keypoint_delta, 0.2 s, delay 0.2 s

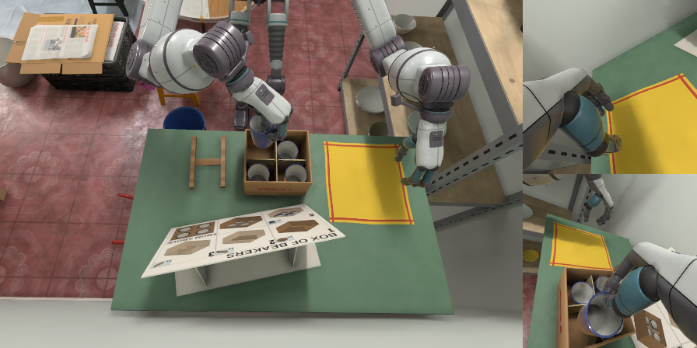R 51 625 395, 5 100 -2, 84 -5 -54, 0, tips 22 49 152, 30 65 154, 5 63 154. L 444 705 322, 1 100 0, -18 0 98, 50, tips 21 -23 153, 30 -94 155, 5 -94 155. Base. Camera 835, 4 92 39, 100 -4 0

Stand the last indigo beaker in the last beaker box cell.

R501508500503501499503500499t502525490i499484493m501492496 L499500500500499505501499496t500499500i500500500m500500500 B500500500
